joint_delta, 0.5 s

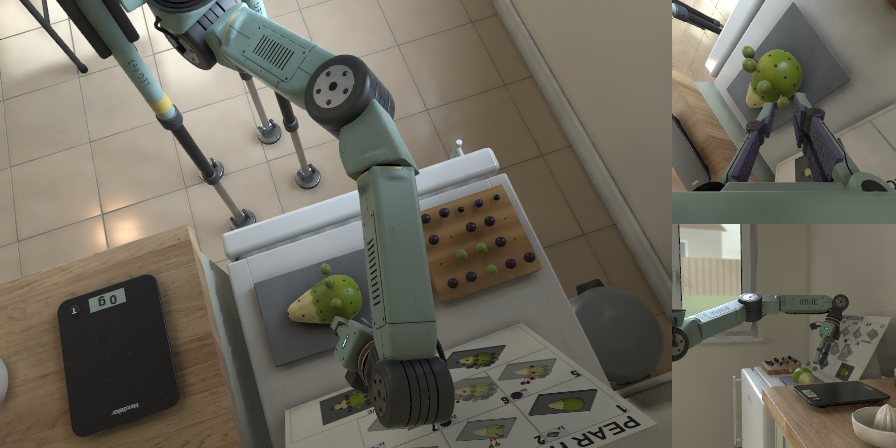R joints -16 110 107 51 47 112 -154, 775 -102 945, -46 -2 -89, 77 49 -41, 25. Torso joints 620. Base. Camera 861 -132 1699, -30 14 -94, 59 81 -6

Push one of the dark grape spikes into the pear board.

R371521441568499415598500 B500500500
